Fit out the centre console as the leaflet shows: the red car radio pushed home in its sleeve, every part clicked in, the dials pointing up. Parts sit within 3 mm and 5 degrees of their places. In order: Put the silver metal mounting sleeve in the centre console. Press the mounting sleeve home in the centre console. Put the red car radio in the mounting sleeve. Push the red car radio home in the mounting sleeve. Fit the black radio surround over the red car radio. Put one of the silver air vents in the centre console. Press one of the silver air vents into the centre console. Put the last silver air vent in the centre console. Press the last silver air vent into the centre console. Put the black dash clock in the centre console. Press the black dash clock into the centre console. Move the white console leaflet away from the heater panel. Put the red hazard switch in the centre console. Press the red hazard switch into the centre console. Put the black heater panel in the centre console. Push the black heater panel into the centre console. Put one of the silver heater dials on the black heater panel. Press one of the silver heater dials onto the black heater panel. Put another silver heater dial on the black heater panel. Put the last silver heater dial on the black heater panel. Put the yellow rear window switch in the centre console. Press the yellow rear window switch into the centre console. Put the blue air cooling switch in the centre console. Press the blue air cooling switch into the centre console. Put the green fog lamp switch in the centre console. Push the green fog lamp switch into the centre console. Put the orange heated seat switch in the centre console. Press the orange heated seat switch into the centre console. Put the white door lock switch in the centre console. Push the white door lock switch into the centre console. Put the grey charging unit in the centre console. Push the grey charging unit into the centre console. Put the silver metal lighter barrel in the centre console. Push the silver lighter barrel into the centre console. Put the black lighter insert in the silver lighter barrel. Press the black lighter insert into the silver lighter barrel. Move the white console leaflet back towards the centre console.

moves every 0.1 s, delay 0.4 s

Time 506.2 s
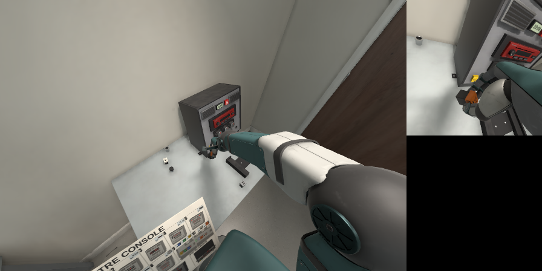C547 R508647349486598487496513599018t514531624i521563625m503565625e539540258 E542548

R509511517504508504500 B500500500
R518523534508516509500
R526528541509519511500
R531526540509519510500
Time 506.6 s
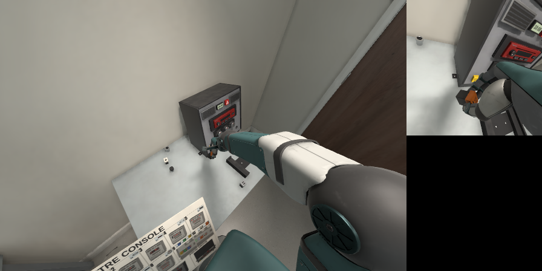C547 R508647349486598487496513599018t514531624i521563625m503565625e539540258 E542548

R538523536508519509500
R543521534507519509500
R543520529506520511500
R539519524506520512500t502518494
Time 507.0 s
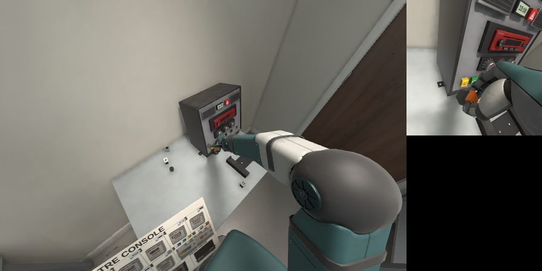C547 R515655362474596501517504599018t514531624i521563625m503565625e539544267 E542548

R533517524505520514500
R525515526504519514500
R516511524504515513500
R509506521504511510500
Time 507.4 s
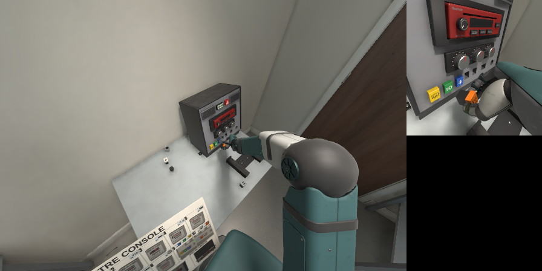C547 R530664376462591518543500590018t514531624i521563625m503565625e544552278 E542548

R502503518503507507500
R498503516502503504500
R496503512
R495502508
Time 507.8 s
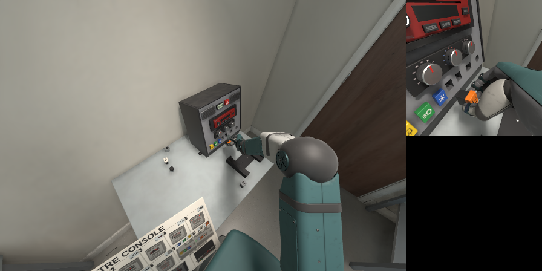C547 R538669387452581533563506577018t515531624i521563625m503564625e547560287 E542548

R496501504
R497501502
hold
R500500501500500500500
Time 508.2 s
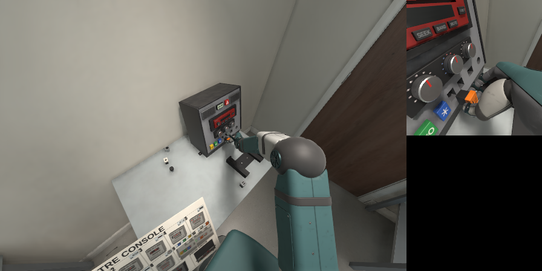C547 R537670393449578537566508575018t515531624i521563625m503564625e547565290 E542548

hold
R500500500
hold
R499501500502501501500
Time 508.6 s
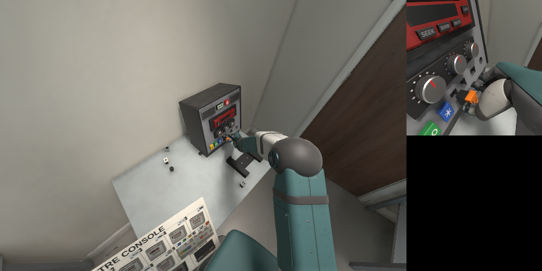C547 R535671394449578537566508575018t515531624i521563625m503564625e547566291 E542548

R499502500504502502500
R499502501505502502500
R499502501504502502500
R499502501504502502500
R499502500504502502500
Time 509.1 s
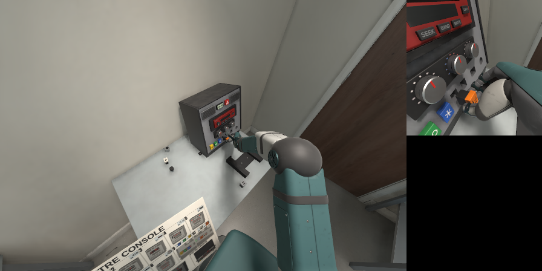C547 R535671395449577537566508575018t515531624i521563625m503564625e547566291 E542548

R499502500505502502500
R499502501505502503500
R500502502504502503500
R500502501504501502500
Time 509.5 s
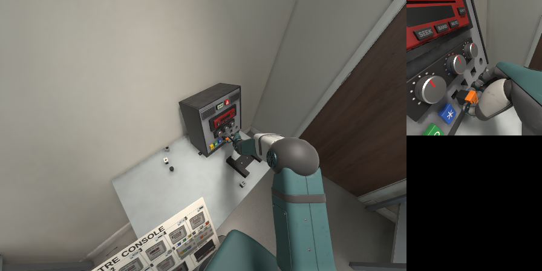C547 R535672395447573544567505574018t515531624i521563625m503564625e546567292 E542548

R499502501
R497502502
R497501503
R498500503
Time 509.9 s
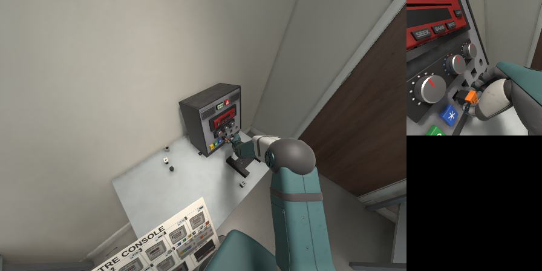C547 R534673396445568549569503572018t515531624i521563625m503564625e546569294 E542548

R498500502
hold
R498501500500500500500
R498500498
